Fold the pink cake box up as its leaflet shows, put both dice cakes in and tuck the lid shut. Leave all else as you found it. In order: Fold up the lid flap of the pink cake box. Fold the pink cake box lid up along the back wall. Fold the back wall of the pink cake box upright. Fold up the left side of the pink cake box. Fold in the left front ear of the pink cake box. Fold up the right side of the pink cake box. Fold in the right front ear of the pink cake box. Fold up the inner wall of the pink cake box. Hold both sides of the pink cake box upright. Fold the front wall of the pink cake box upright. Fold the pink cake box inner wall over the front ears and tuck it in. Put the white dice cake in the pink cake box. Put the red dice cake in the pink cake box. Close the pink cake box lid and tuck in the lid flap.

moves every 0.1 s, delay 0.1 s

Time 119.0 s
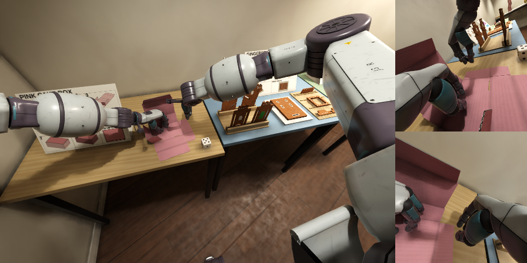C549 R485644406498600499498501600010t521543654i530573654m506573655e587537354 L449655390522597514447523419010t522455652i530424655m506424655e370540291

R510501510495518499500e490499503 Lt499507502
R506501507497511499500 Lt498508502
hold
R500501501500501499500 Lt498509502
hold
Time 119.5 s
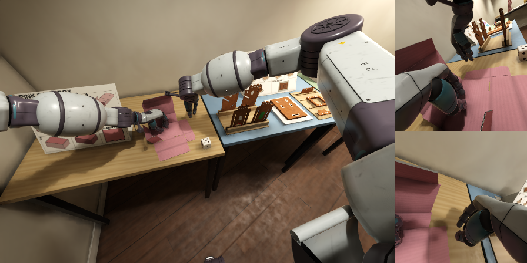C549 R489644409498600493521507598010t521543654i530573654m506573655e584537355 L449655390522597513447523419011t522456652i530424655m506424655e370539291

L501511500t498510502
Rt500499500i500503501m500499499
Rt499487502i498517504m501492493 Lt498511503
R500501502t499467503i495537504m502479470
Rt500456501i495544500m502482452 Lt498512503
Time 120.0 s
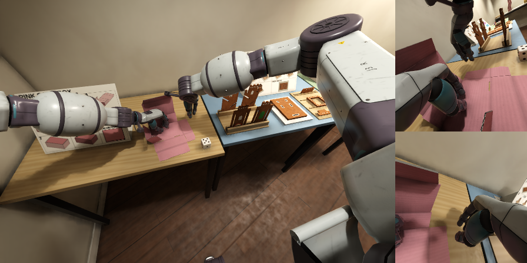C549 R489644409499600493521507597019t521536655i529583657m506568650e584537355 L449654390522597513447523419012t522457653i530424655m506424655e370539291

Rt501457496i493539494m502491450
Rt501472495m501499471
Lt498513502
Rm500501495
Lt498514502
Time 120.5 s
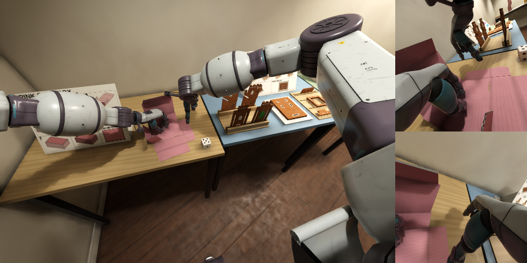C549 R489644409499600493521507597081t522487652i522625654m508553596e584537355 L449654390522597513447523419013t522457653i530424655m506424655e370539291

hold
Lt497514503
hold
Lt497514503
Lt497515503
hold
hold
hold
Lt497516502
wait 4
Lt497516502
hold
hold
Lt498517503
hold
hold
hold
Lt497517503
hold
hold
hold
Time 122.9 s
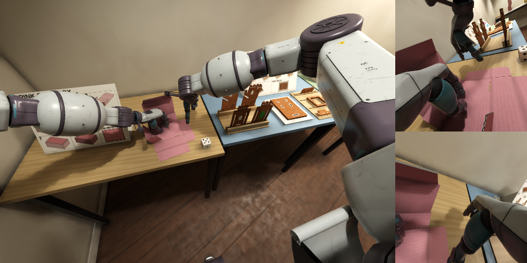C549 R489644409499600493521507597083t521486652i521625654m508554593e584537355 L450654390522597513447523419014t521459653i530424655m506424655e370539291

hold
hold
hold
hold
hold
Lt497516502
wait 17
Lt498515502
hold
hold
hold
hold
hold
Lt497515503
hold
hold
hold
R498505496t500503501i500497501
R496508489499501500500t500506501i500493500
R495510485t500509501i500490500
R494509485500502500500t500510500i500490499
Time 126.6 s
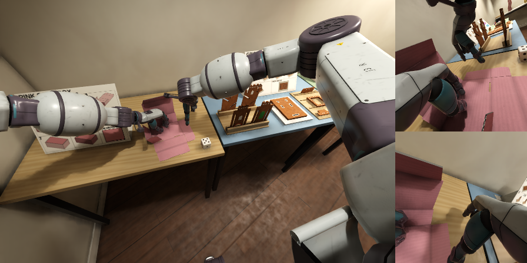C549 R488645406498600493522507597075t522491653i522619655m508554593e583538355 L450654390522597513447523419014t521459653i530424655m506424655e370539291

R494509485500502500500t500510500i500491499
R494509485t500511500i500491500e495502501
R494509487499501500500t500511500i500490495
R494509487499501500500t500511500i501490490
R494511486499502500500t500510495i502490485
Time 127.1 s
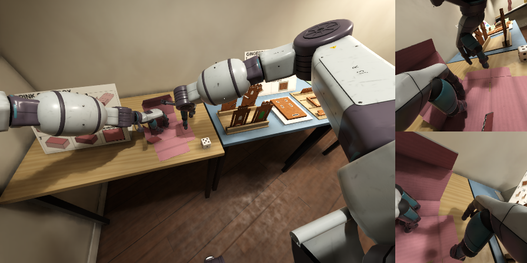C549 R486649398498600493525507597051t522507653i522602652m508554593e581540355 L450654391522597513447523419014t521459653i530424655m506424655e370539291

R495512486t501511487i502491485 Lt498514503
R494512488499501500500t502510483i501496492
R495513490499501500500t502507486i501496496
R496516494t501505491e493507501
R498519498t500505496e493508501
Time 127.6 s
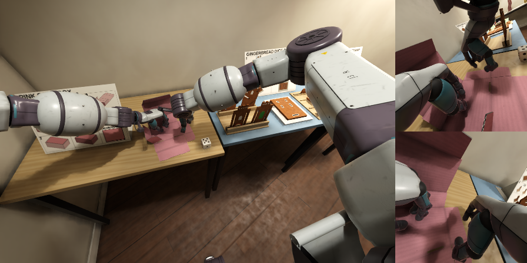C549 R483655391497600492527508596030t524522636i524591636m508554593e579544356 L450654390522597513447523419014t522458653i530424655m506424655e370539291

R499516501e495507501 Lt497515502
R499513501t500499502i500499499e497507501
R499509501t500501502i501496499m500500498 L500511499t497515502
R500506501t500500499i500500501m500500501 L501509498
R502505502500497500500t500500499i500499501m500500501 L503508498500498500500
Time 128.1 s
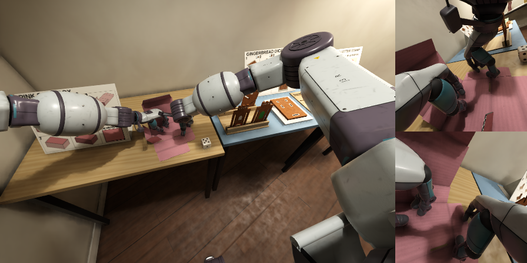C549 R483660391497600492527508596025t524525635i525588634m508554592e576547356 L450654390522597513447523419014t521459653i530424655m506424655e370539291

R505504504499494500500t500501499i499502502 L505508497500495500500
R508504506499493500500t500501500i499503502 L508509496500493500500t499514502
R509504508499492500500i499505502 L510509495500492500500t501514503
R509504508499492500500i499505503 L512510495500491500500t504513503
R509504509499492500500i499506503 L512510495500492500500t507512503
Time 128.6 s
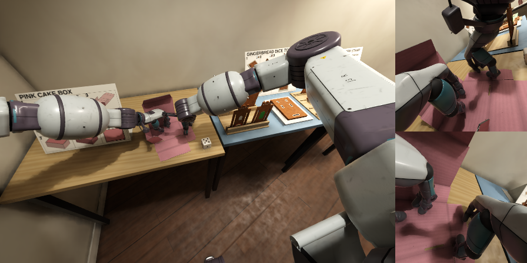C549 R486660393498600492516508598023t524527634i525586634m508554593e581546356 L453654390520597515455523414017t515462653i530424655m506424655e368542289

R507504506i499506503 L508511496500495500500t509510502
Ri498507503 L505510498501498499500t510509502
Ri498507503 L503504500t510508502
L502498500t511507502
Ri498508504 L497497501500504499500t508505501
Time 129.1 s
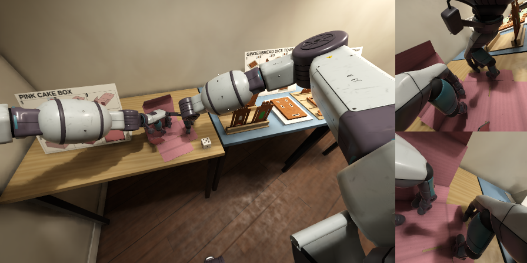C549 R487660395499600492511508599023t524527634i525587634m508554593e584545355 L455653389518597516460523411020t519465654i530424655m506424655e367547287

R502505502 L490498502500509499500t503499500
Re497498500 L487500503500512500500t496492498
Ri498508503 L487503503500512500500t495491498
L492506503500508500500t495492498
R502505501499501499500 L496512501
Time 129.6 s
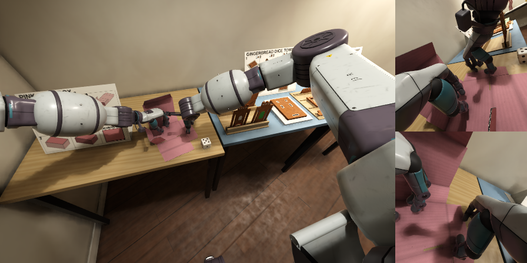C549 R487660395498600492511508599024t524527634i525589635m508554593e583545355 L450653389521597514446524419018t523462654i530424655m506424655e369538290

R501500501499507499500 L500514500
R501494502499513500500 L500512501
R505493507499517500500 L501512501
R510495511499518500500i500497499e495499502 Lt499502501
R510500512499519499500i501494498e492501502 Lt498504502
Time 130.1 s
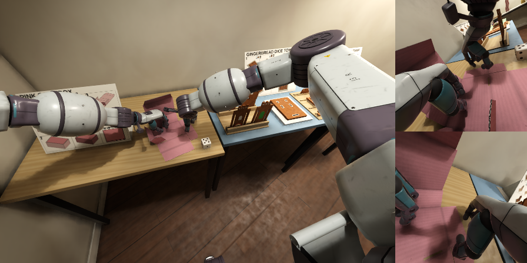C549 R489657397497600493529508595028t524527634i524596638m508554593e582545356 L449655390521597513445523420012t522457652i530424655m506424655e370538292

R506502510499518499500i501494498e490504502
R502502507500511499500e492503502 Lt498505502
L501512501t498505501
Lt498505501
R499501502500500500500 Lt498506502
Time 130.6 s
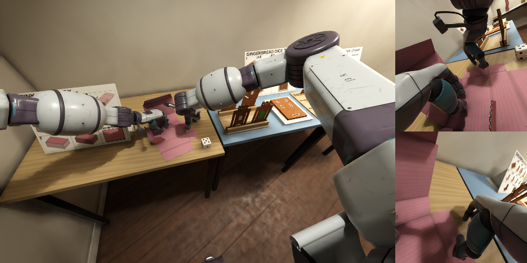C549 R491657399496600493547508588025t524527634i525590636m508554593e579546356 L449654389521597512445522420012t522457653i530424655m506424655e371537292

Lt497507502
hold
Lt497507501
Lt497508501
R500501502 Lt497508502
R500501503 Lt497508502
R500501504 Lt497509502
R500502503
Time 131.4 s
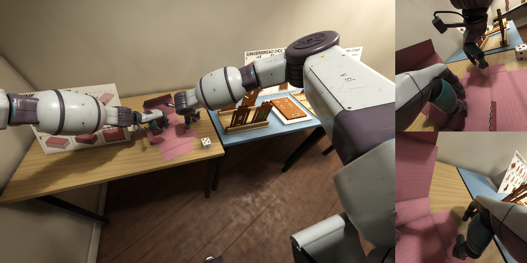C549 R491657399496600493547508588025t524527634i525590636m508554593e579546356 L450654389521597513445522420013t522458653i530424655m506424655e371537292

hold
Lt497509502
Lt497510502
R498502499499503500500
R494503495499507500500
R492505493500508500500
R493509496
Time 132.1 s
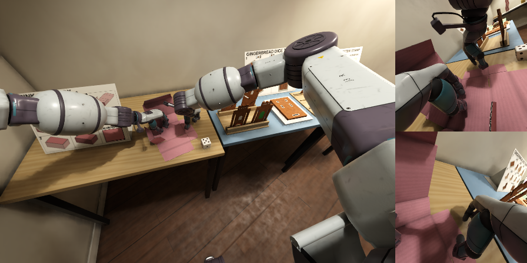C549 R490657398495600493551509586025t524527634i525590636m508554593e578547356 L450654390521597513445522420014t522458653i530424655m506424655e371537292

R497510500 Lt496511502
R499509502
R499506502
R499504501
R498504500
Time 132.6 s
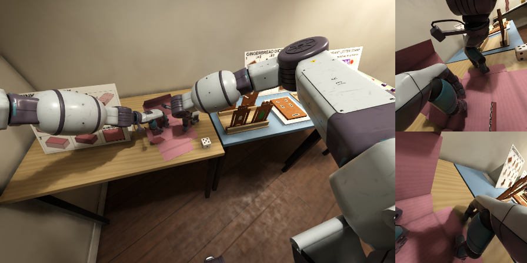C549 R489660397495600493554508584024t524527634i525589635m508554593e575549357 L450654390521597513445522420014t521459653i530424655m506424655e370537292

R496504499 Lt497511502
R494504498 Lt497512502
R493504498e494499501
R494504499
R494504499
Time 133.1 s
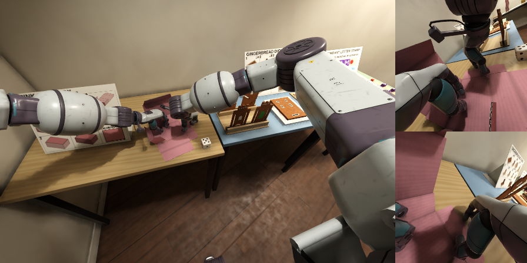C549 R487660396495600494554508584024t524527634i525589635m508554593e573549357 L450654390521597513445523420014t521459653i530424655m506424655e371537292

R494504499i500499500 Lt497512502
R494502500
R495501501i500496500
R496499501499498500500i501495500
R496496500499497500500
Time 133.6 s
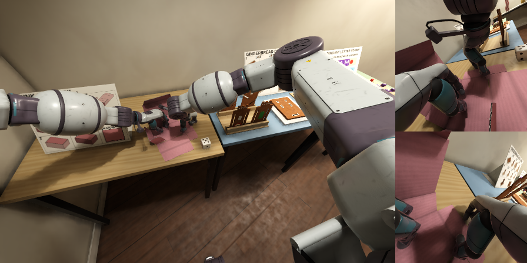C549 R486660395495600494555508583026t524527634i524593636m508554593e572549357 L449654390521597513445522420015t521460653i530424655m506424655e370537292

R496494500500496500500i501493499
R495491500501494500500i501492498 Lt498512502
R493491498501491500500
R491491497500490500500i502491497e501489500
R489492496499491500500i502490497
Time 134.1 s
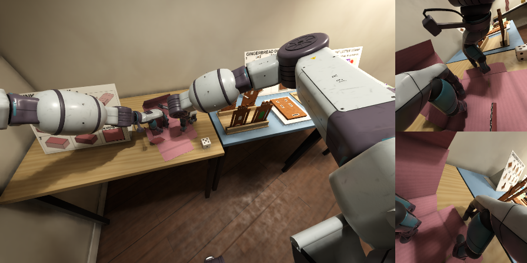C549 R485656395496600495549507587026t524527634i524593637m508554593e574547357 L449654390521597513445522420015t521460653i530424655m506424655e370537292

R488493495499492500500i502489496
R487494493499493500500i502489496 Lt499508502
R485495492499492500500 Lt500507502
R481497490499490500500i501491497 Lt500506502
R479501489499489500500i501492499 Lt501506502
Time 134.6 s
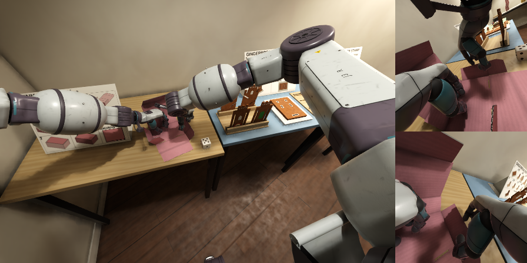C549 R482652393497600495540506592024t524527634i525590634m508554593e574543357 L449654390521597512445522420018t520463654i530424655m506424655e371537292

R479506488498489500500e491499502 Lt501505502
R485503494499491500500i500498501
Ri500501502 L502514501501500499500
R498501501i499502502 Lt500507501
Ri499503502
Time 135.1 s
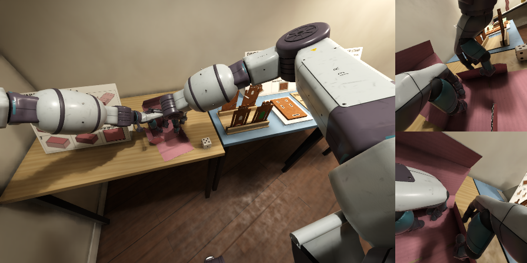C549 R475651388499600494524507597021t524527634i526583633m508554593e571542358 L449654390521597512445522420016t521460654i530424655m506424655e371536292

Ri499504501
Ri499504501 Lt501505501
Ri500503500
Ri500502500 L502514500t501504501
hold
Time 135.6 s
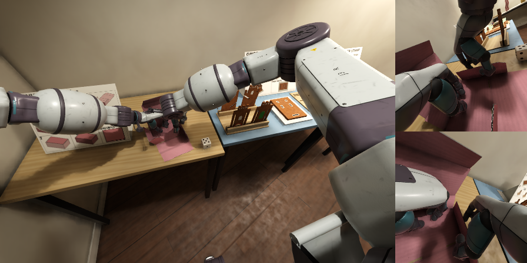C549 R474651388498600494524507597024t524527634i525588636m508554593e571542358 L449654390521597512445522420016t521461654i530424655m506424655e371536292

Ri500501500
Lt502504500
R498502501500499500500 L502514500501499498500
R492504499500496500500i500500499 L501513500502497496500t502503500
R486506497500492500500 L500512500504494494500t502503501
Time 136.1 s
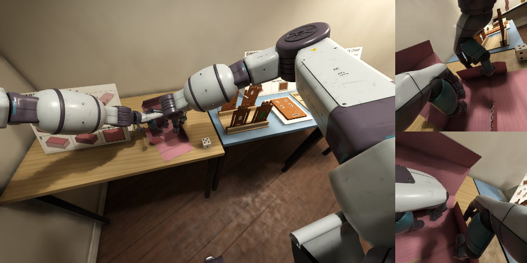C549 R474651388498600494524507597024t524527634i525590635m508554593e571542358 L449654390521597512445522419016t521461653i530424655m506424655e371537292

R485507496500492500500 L499512499505493493500t502502501
R488507496499493500500 L499512499505492492500
R492507497499496500500i500499500 L500511500505492492500t502502502
R496507499 L500511500504493493500
R498505500500499500500e496499500 L500511501503495495500
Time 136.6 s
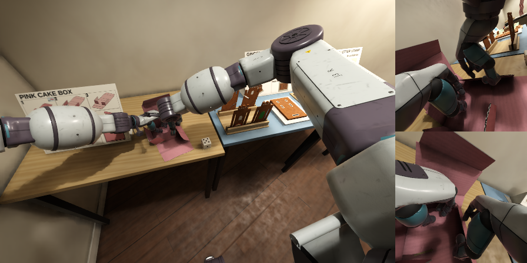C549 R469653386499600493513507599025t524527634i525590635m508554593e568543358 L448654389529594520457531415015t521459653i530424655m506424655e361554280

R500502501500500500500i500498500
R506497505500504500500 L502511502
R514494510499508500500 L503511501501500499500
R521494514499511500500
R523496514500512500500e513496499 L503511502t501506501
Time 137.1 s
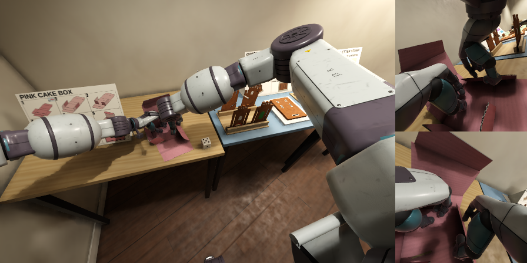C549 R471652387499600494518506598024t524527634i525589635m508554593e569542358 L448654389531592524461535415013t522458653i530424655m506424655e359561276

R521493511e513493498
R517487507502501499500e515488498 Lt501507502
R515483502505495499500e517486496 Lt501510503
R514486496508491498500i500501501 Lt500510502
R513485496510489498500
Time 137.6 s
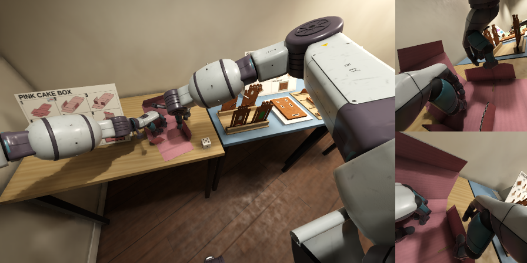C549 R480646390499600497526503597024t524527634i525589635m508554593e577538356 L448654389531592524461535415011t522456652i530424655m506424655e359562275

R512488497509490498500 Lt500512502
R508495498505494498500
R502499500 Lt500512503
Lt500512503
Lt499513503
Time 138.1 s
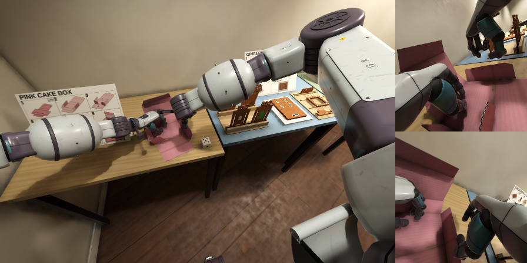C549 R485640389501600509512491599024t524527634i525589636m508554593e583535355 L448655390531592524461536415012t522457652i530424655m506424655e358563275

L500510500
Rt501499501i500502502m500500501 Lt499514503
Rt501492510i499511512m499502516 Lt499514503
Rt501477519i501526519m498519543 Lt499515503
Rt499467517i503534514m498556556
Rt500468508i506527505m498570543
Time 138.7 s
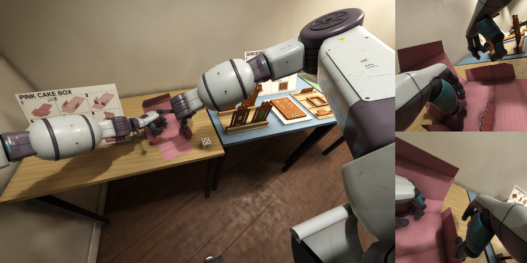C549 R485640389501600509513491599040t525519644i524602649m507556612e583535355 L448654390532592524461536415012t522457653i530424655m506424655e359563275

Rt497481500m499556518 Lt498516503
Rm500528502
Rt497497499m500510500
Rt499498500 Lt498517503
hold
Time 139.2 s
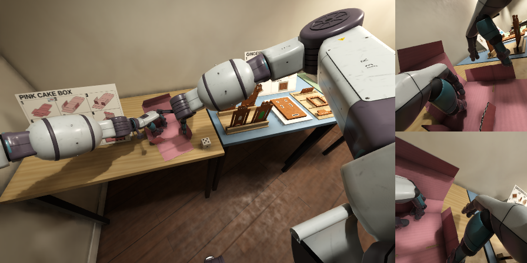C549 R485640389501600509513491599119t522487652i530630654m506629654e583535355 L448654390532592524461536415012t522457653i530424654m506424655e358563275

hold
R504496498504496500500t500508502i500497501m500497500 Lt498518503
R509492493509492500500t500512502i500494501m500494500
R511489490511490500500t500513501i500491501m500491500
R511491489511490500500t500510500i500490500m500489500e522503494
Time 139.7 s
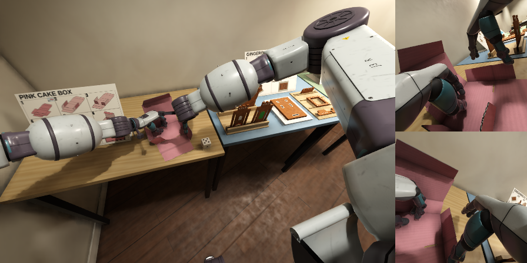C549 R487638388501599515507485599115t521491653i530626655m506628655e586534354 L449654390532592524462536415013t522458653i530424654m506424655e359563275

R510492491511490500500i500490500m500489500e526511492 Lt498519503
R510495492511490500500t500503499i500491500m500490500e527514491
R511497497512490500500t500501498i500496500m500496500e528516490
R512503500512491501500i500497500m500496500e528523489 Lt498519503
R509516503511492502500t500499500i500501500m500499500e523534489
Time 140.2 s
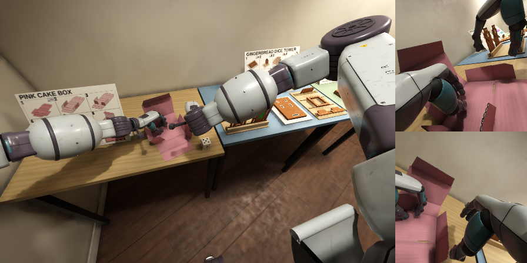C549 R492633384496594534490466594089t521502654i530612655m506613655e598538350 L448654390532592524461536415013t522458653i530424655m506424655e359563275

R503527506510493502500t500504501i500497500m500497500e516541491
R495534511508495501500t500501500i500500499m500499500 Lt498520503
R487532514505498501500t500502500i500499500
R483520508504498501500t500507500i500497501m500497500
R482511498504496501500t500499500i500500501m500501500
